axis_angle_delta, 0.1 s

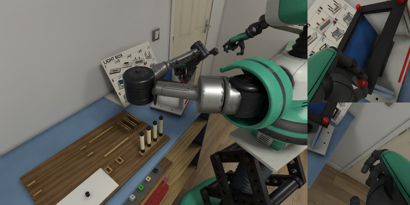R 443 -277 1141, 0 0 -100, 94 35 0, 30, tips 16 16 107, 16 78 108, 7 43 74, -10 40 66, -21 39 60. L 412 100 1091, 0 0 -100, -100 8 0, 8, tips 16 -33 124, 25 -55 126, 7 -56 125, -10 -43 56, -22 -42 51. Base. Camera -204 629 1554, 69 -39 -60, -50 -87 -1

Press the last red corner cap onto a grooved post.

right gripper: 3.0; thumb: 0.0 0.0 0.0; index: 0.0 0.0 -0.1; middle: 0.0 0.0 0.0; ring: 0.0 0.0 0.0; little: 0.1 0.0 -0.1
left position: 0.0 0.1 -0.1; gripper: 0.0; thumb: 0.1 -1.9 -0.6; index: -0.3 1.0 -0.4; middle: -0.1 1.0 -0.5; ring: 0.0 0.0 0.0; little: 0.0 0.0 0.0
base: 0.0 0.0 0.0
